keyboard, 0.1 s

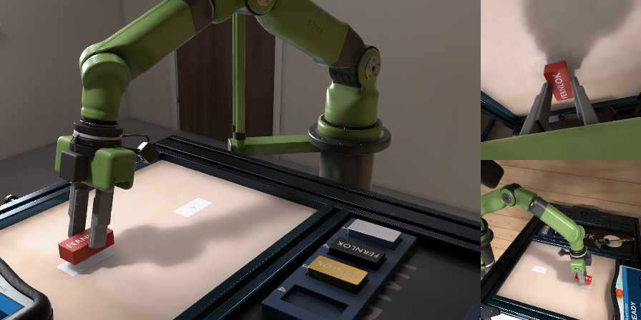R -211 402 663, -15 97 -21, 81 0 -59, 33. Camera 431, 0 39 92, 100 0 0

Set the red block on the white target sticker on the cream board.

> a1 f2 x33
